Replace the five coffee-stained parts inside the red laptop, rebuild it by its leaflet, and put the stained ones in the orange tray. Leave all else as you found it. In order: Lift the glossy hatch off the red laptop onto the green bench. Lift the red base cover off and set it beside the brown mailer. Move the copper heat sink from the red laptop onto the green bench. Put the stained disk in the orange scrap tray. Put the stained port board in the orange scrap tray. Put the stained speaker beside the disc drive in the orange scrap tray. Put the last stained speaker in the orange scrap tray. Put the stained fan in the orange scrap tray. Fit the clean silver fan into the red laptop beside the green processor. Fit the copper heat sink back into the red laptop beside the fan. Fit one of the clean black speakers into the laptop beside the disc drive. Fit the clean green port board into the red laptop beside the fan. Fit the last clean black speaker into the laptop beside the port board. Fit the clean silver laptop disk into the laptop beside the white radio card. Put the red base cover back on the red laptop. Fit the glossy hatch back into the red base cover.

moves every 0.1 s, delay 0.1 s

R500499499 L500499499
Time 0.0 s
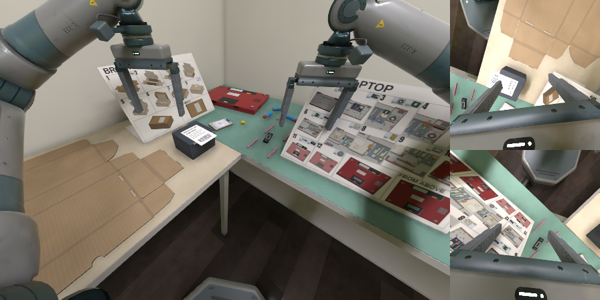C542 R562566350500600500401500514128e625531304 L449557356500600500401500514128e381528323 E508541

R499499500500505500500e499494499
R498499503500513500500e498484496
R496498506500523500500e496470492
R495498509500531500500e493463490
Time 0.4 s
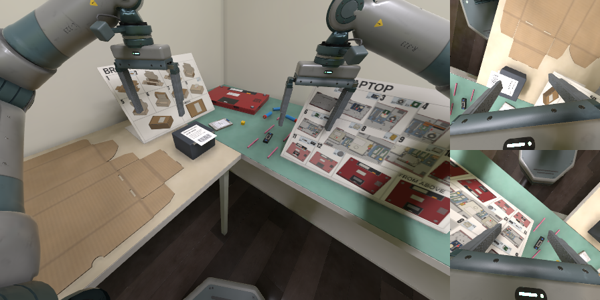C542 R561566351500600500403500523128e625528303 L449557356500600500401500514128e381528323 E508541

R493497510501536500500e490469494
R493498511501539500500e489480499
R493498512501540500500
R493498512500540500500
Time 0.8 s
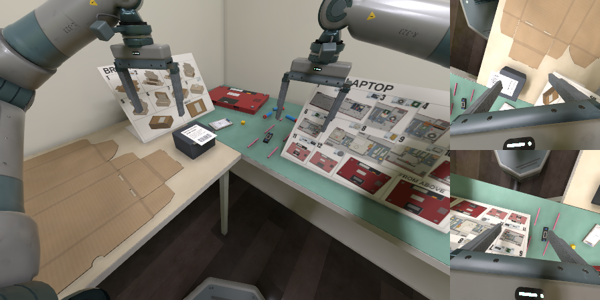C542 R559565355500600500421500562128e622517301 L449557356500600500401500514128e381528323 E508541

R493498512500539500500
R493498511501539500500
R493498511501539500500
R493498511501540500500e487491504
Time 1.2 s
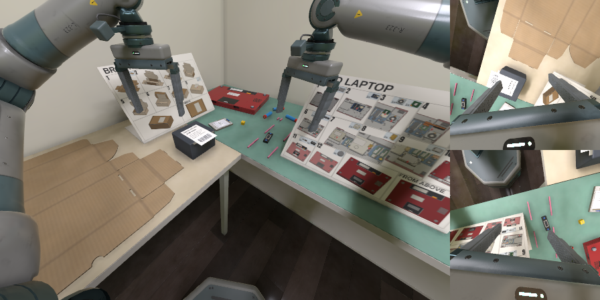C542 R556565359500600499459501591128e618515303 L449557356500600500401500514128e381528323 E508541

R493497511501540500500e486490504
R493498511501539500500e485490505
R493498511501539500500
R493498512501539500500
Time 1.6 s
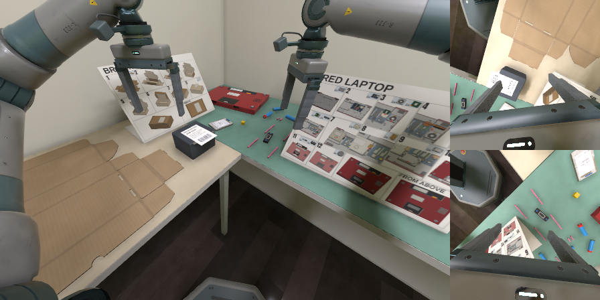C542 R554564363500600500505500600128e614511304 L449557356500600500401500514128e381528323 E508541

R494498510500535500500
R495498508500529500500
R497499505500519500500
R499499502501510500500
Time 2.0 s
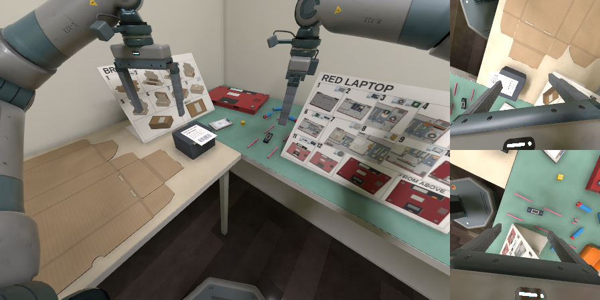C542 R551564367500600499544501590128e609509305 L449557356500600500401500514128e381528323 E508541

hold
hold
hold
R500499499
hold
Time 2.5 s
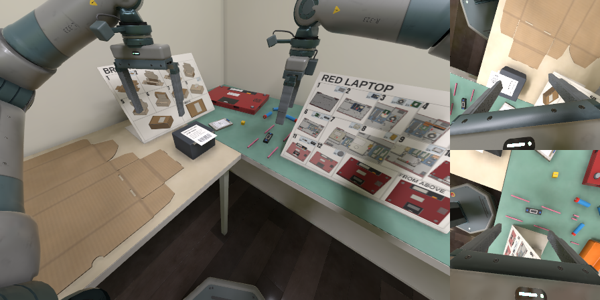C542 R551564367500600500549500587128e608508305 L449557356500600500401500514128e381528323 E508541

R500498498
hold
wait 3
R501496499e499497501 L501496499e501498501
R501491499e499492501 L501491499e501493501
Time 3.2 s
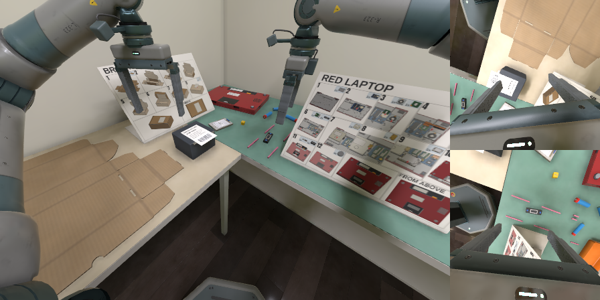C542 R551564367500600500549500587128e608508305 L449557356500600500401500514128e381528323 E508541

R501485499e499486501 L501485499e501487501
R500480498e499482501 L501479498e501481501
R500474498e498478501 L500474498e502477501
R500469499e497475501 L500469499e503474501
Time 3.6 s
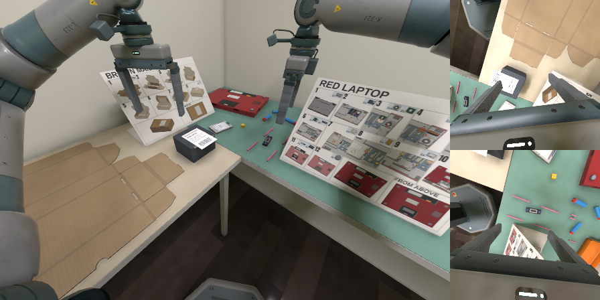C542 R551564367500600500549500587128e608509305 L449557355500600500401500514128e381528322 E508541

R501468499e497475501 L500469499e503474502
R501471499e498476502 L501471499e503475502
R501474499e499476502 L501473499e502476502
R500474499e499475502 L501473499e501475501
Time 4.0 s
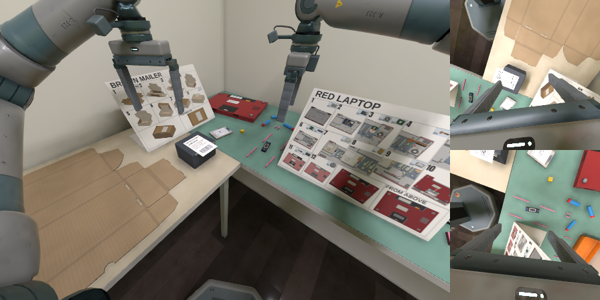C542 R551562367500600500549500587128e608508305 L449555355500600500401500514128e382528323 E508541

R500473499e499475502 L501473499e501474501
R500472498e499475502 L501473498e501474501
R501472498e499475502 L500472498e501474501
R501472499e499474501 L500471498e501474501
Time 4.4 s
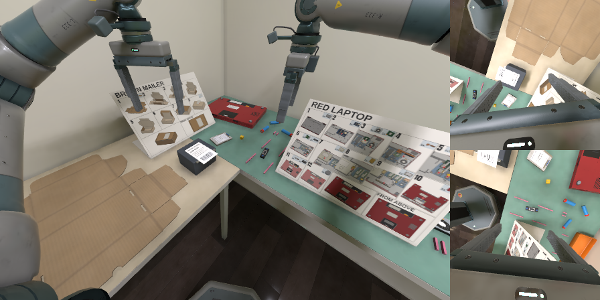C542 R551562367500600500549500587128e608508305 L449556355500600500401500514128e382528323 E508541

R501473499e499475502 L500473499e501474501
R500473499e498475502 L501473499e501474501
R500473499e498475502 L501473499e502475501
R500472499e498475502 L501472499e502475502
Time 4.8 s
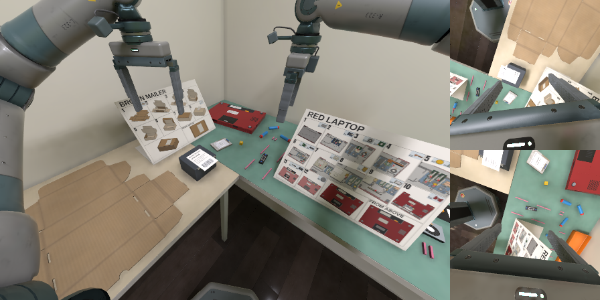C542 R551562367500600500549500587128e608508305 L449556355500600500401500514128e381528322 E508541

R501472499e499475502 L501472499e502475502
R501472498e499475502 L501472498e501474501
R501473498e499475502 L500472498e501474501
R500472498e498475502 L500472498e501474501
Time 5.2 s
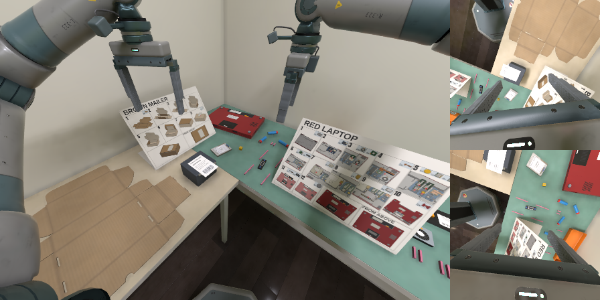C542 R551562367500600500549500587128e608508305 L449556355500600500401500514128e382528322 E508541

R500472499e498475502 L500472499e502474501
R500473499e498476502 L501473499e502475502
R501475499e499477502 L501475499e501476502
R501479499e500478502 L501479499e500478501
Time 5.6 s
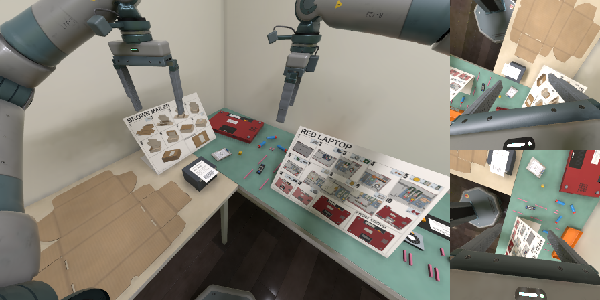C542 R551562367500600500549500587128e608508305 L449555355500600500401500514128e382528322 E508541

R501484498e500483502 L501484499e500483501
Re500490502 L500490498e500490501
hold
R501498499
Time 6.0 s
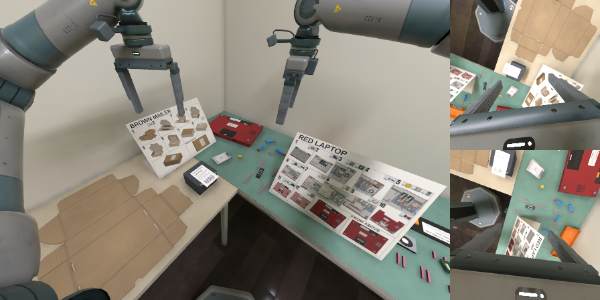C542 R551564367500600500549500587128e608508305 L449557355500600500401500514128e381528322 E508541

L501498499
hold
hold
hold
B501499501
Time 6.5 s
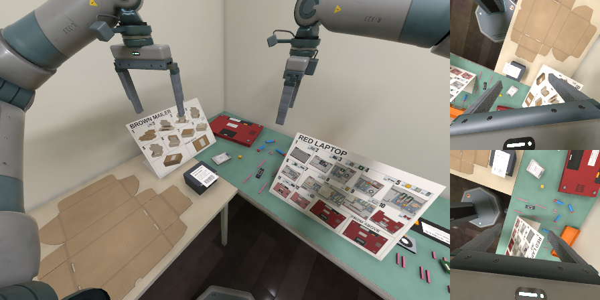C542 R551564367500600500549500587128e609508305 L449557355500600500401500514128e381528322 E508541

B504496504
B511490509
B519483515
B527476521
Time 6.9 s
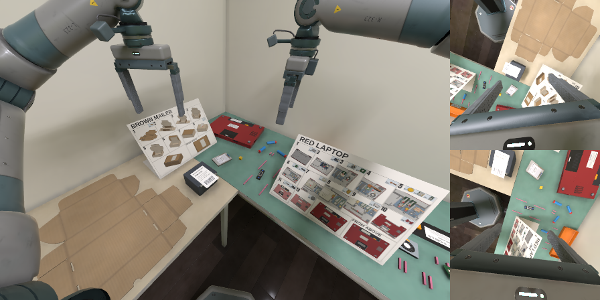C542 R551563367501600500549499587128e609508304 L450557356500600500401500514128e382528323 E508541

B533470527
R502500500 B539465531
B544461535
B547459538
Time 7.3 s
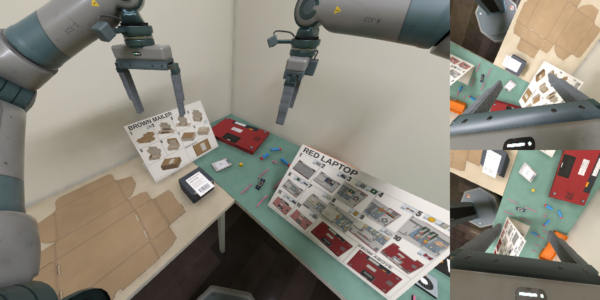C542 R551564367500600500549500587128e607508302 L450557356500600500401500514128e380528322 E508541

B549457540
B551456540
B551456541
B549457540
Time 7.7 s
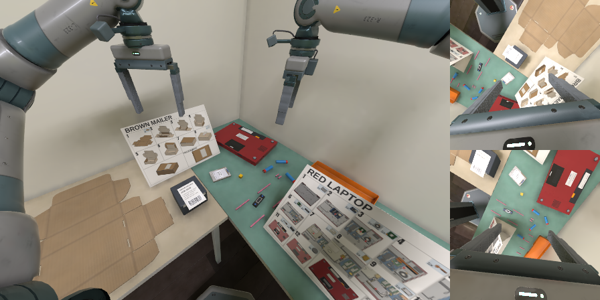C542 R551564367500600500549500587128e607508301 L449557356500600500401500514128e380528322 E508541

B546459537
B543463534
B538467531
B532472526
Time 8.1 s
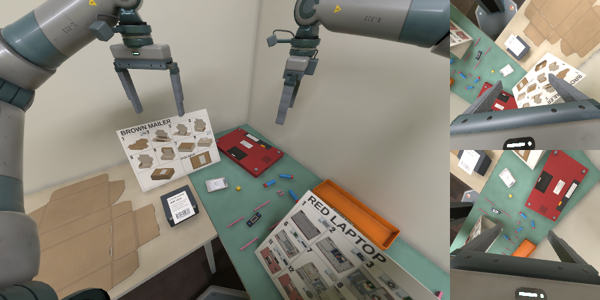C542 R551564367500600500549500587128e607508301 L449557355500600500401500514128e379528322 E508541

B525477520
B517484514
B510491509
hold
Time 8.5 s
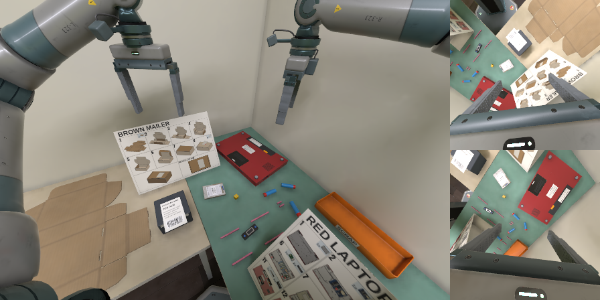C542 R551564366500600500549500587128e607507303 L449557355500600500401500514128e380527321 E508541

hold
hold
hold
hold
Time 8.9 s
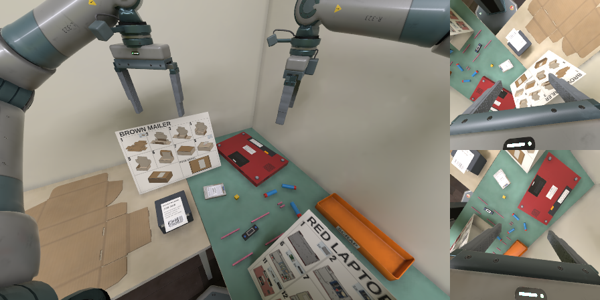C542 R551564367501600500549500587128e609508305 L449557355500600500401500514128e381528322 E508541

hold
hold
hold
L513516506500496500460e506496503
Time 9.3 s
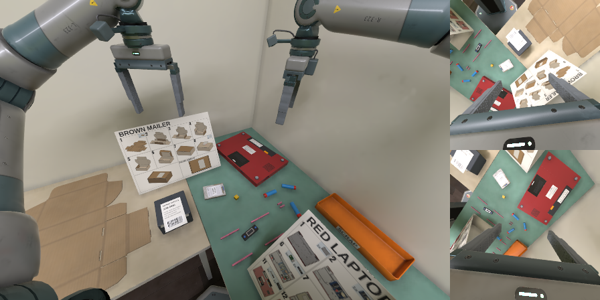C542 R551564367500600500549500587128e608508305 L449557355500600500401500514128e381528322 E508541

L526533514500491500460e512490505
L536547521500488500460e519487508
L538550523501486500460e523495513
L538551523501486500460e526506518
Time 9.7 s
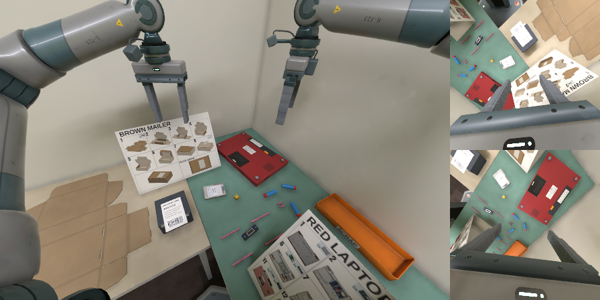C542 R551564367500600500549500587128e608508305 L458569361500600499400500504064e384525324 E508541

L538550523501486500469
L537551523501487499500
L538551523501487499500
L538551522501487499500
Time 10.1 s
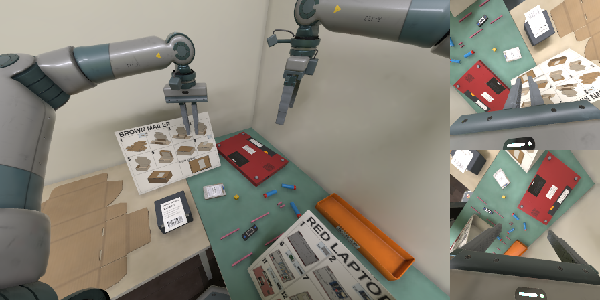C542 R551564367500600500549500587128e608508305 L470586369499600499401499488019e394528330 E508541

L539551523501486500500
L539551523501486500500
L539551523501486499500
L538551522501487499500
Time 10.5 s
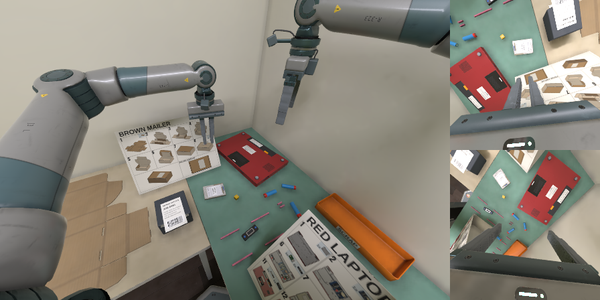C542 R551564367500600500549500587128e608508304 L483604377499600499404499471019e406536338 E508541

L538551523501487499500
L538551523501487500500
L538552523502486500500
L537552522502486500500
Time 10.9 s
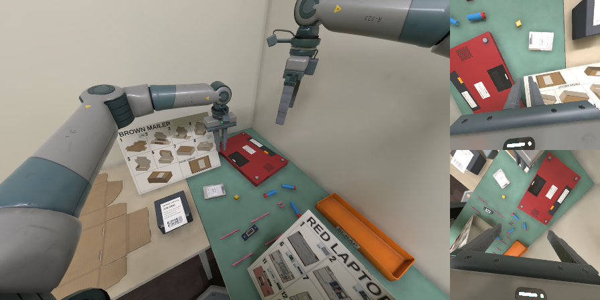C542 R551564367500600500549500587128e608507304 L496622386499600499410499457019e420547343 E508541

L536552521502486499500
L533550519501487499500
L528546517501489499500
L519531511501493500500
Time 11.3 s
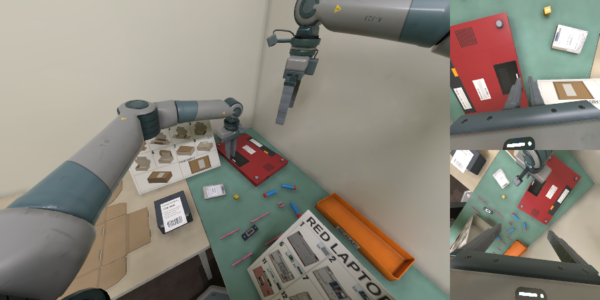C542 R551564367500600500549500587128e608507304 L508640393500600499418499443019e436558346 E508541

L509516505
hold
L500500499
hold
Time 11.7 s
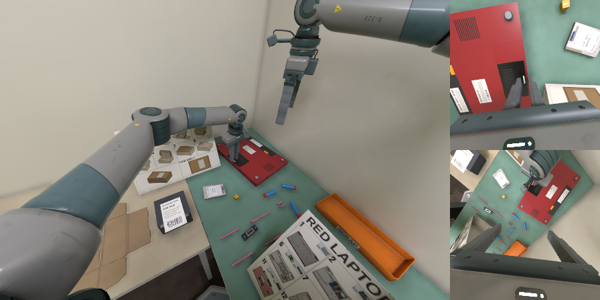C542 R551564367500600500549500587128e608507304 L511646395499600500421499439019e444563346 E508541

hold
hold
hold
L499498498
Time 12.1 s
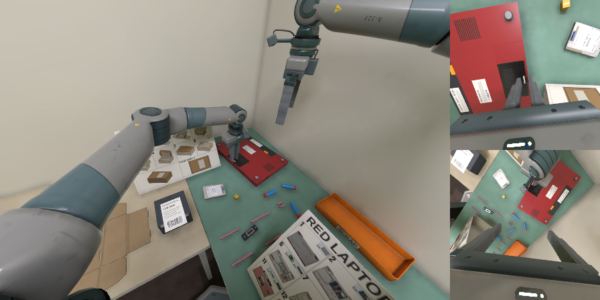C542 R551564367500600500549500587128e608507304 L511646395500600500421500439019e444563346 E508541

hold
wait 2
L501502500
L502505501500499499500
L501508501
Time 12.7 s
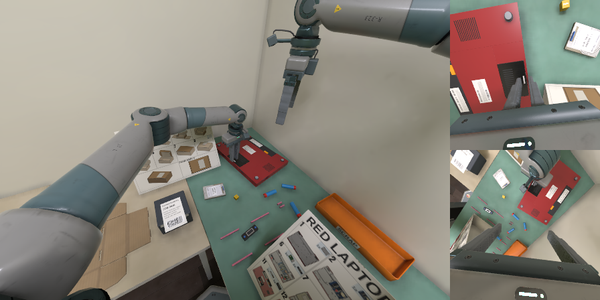C542 R551564367500600500549500587128e608507304 L511646395500600500421500439019e443563346 E508541

L500509500
hold
L500503499
hold
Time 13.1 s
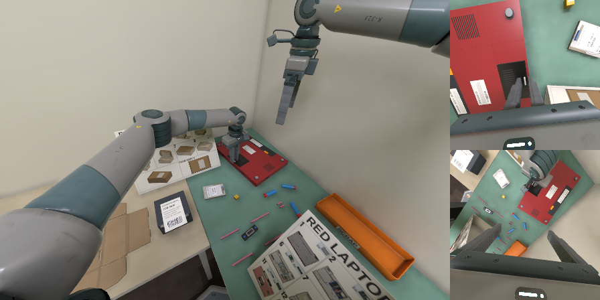C542 R551564367500600500549500587128e608508304 L512649396500600500421500438019e444565346 E508541

L500500499501500500481
hold
hold
hold
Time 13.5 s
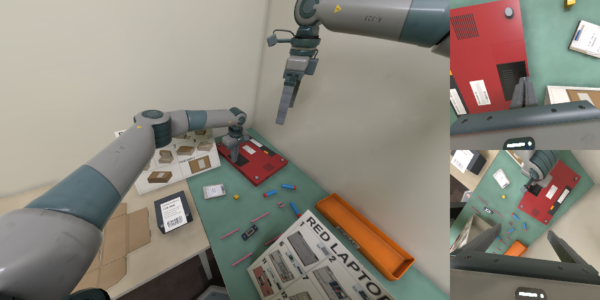C542 R551564367500600500549500587128e608508304 L512650396500600500421500439003e444565346 E508541

L500499499500500500500
L500496499
L500492499
L500487499
L500483499
hold
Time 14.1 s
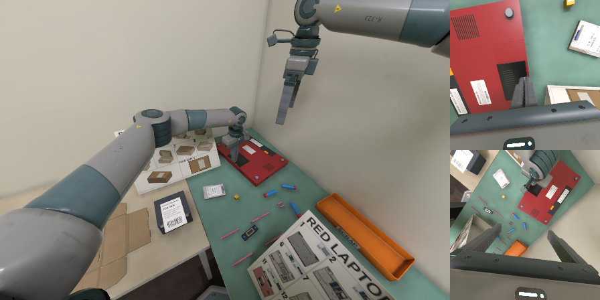C542 R551564367500600500549500587128e608507304 L512648396500600500421500439003e444564345 E508541

L499495499
hold
hold
hold
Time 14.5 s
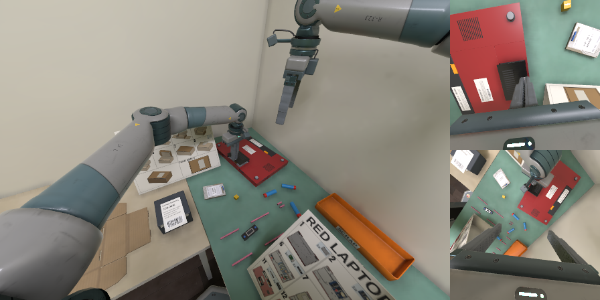C542 R551564367500600500549500587128e608508304 L512645396500600500421500439003e444563346 E508541

hold
L503495477500499500500
L506492456
L509492439500498500500
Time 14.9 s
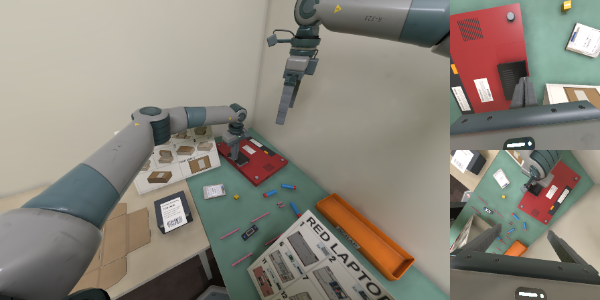C542 R551564367500600500549500587128e608507304 L512645394500600500421500438003e443563346 E508541

L509494435500498500500
L510498433499497500500
L511499433
L511501434499497500500
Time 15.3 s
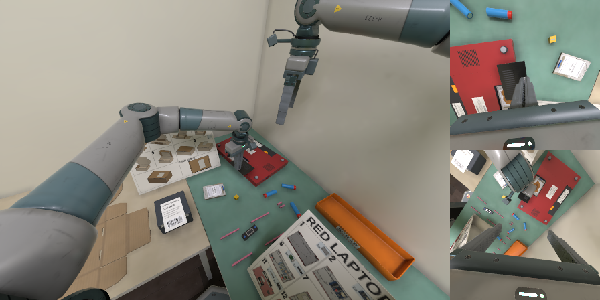C542 R551564367500600500549500587128e608508304 L516643374500600501423501437003e436560346 E508541

L510503434499497500500
L510509436499497500500e507506500
L509517441e511510500
L506526459
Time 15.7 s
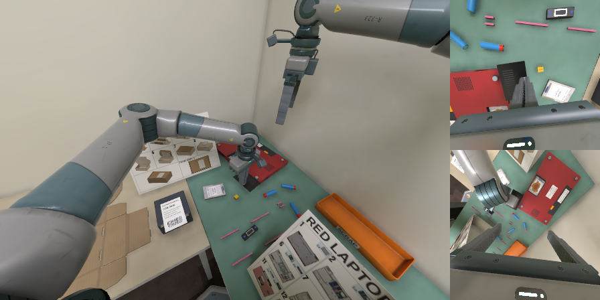C542 R551564367500600500549500587128e608508305 L520645351500600501425501434003e436560346 E508541

L503531478499499500500
L500525493
L499516498
L499507500
